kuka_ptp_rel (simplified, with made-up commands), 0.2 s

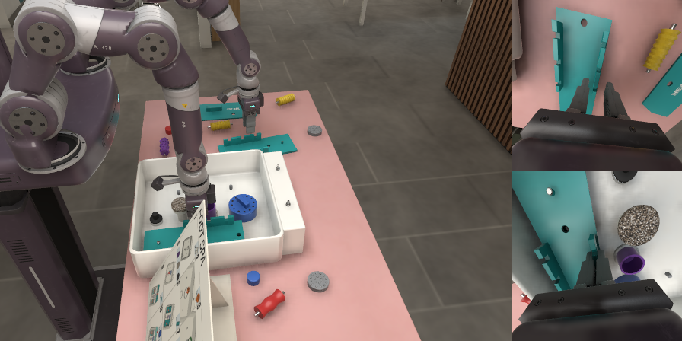R joints -5 27 62 90 -5 1 9, 333 -164 842, 0 0 -100, -2 100 0, 8. L joints 5 55 28 70 -1 27 4, 506 230 852, 0 0 -100, -15 99 0, 30. Torso joints 804. Base. Camera 383 -887 1637, 10 75 -66, 99 -13 0

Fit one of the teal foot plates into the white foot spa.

R: PTP_REL {A1 0.15, A2 -2.13, A3 -1.31, A4 2.82, A5 1.00, A6 0.61, A7 -1.15}
R: GRIP(0.5)
L: PTP_REL {A1 -0.01, A2 -0.17, A3 0.17, A4 -0.07, A5 -0.01, A6 0.06, A7 0.01}
